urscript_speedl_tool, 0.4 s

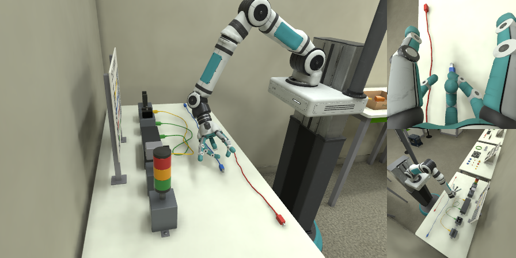R 128 541 818, 37 71 -60, -44 70 56, 64, tips 0 -98 144, 108 -35 133, 0 -1 139, 12 -17 93, -38 -12 146. Base. Camera 597, 2 46 89, 100 -5 0

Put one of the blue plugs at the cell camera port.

speedl(in_tool([0.000, 0.009, 0.009, 0.00, 0.01, 0.02]), a=5)
rq_move(153)
set_thumb([0.000, 0.003, 0.000])
set_index([0.002, -0.001, -0.003])
set_middle([0.000, 0.000, 0.000])
set_ring([0.000, 0.000, 0.000])
set_little([0.000, 0.000, 0.000])
set_base([0.000, 0.000, 0.000])
